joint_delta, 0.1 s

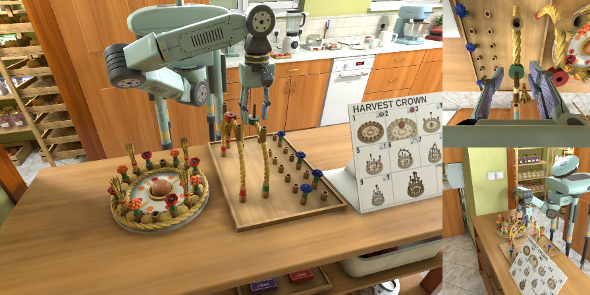R joints 42 117 -63 111 -54 103 80, 569 149 223, 0 0 -100, 0 -100 0, 49. Torso joints 616. Base. Camera 1172 -81 522, -82 17 -54, 23 97 -4

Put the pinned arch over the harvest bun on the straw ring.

R503489485521487482505495 B500500500
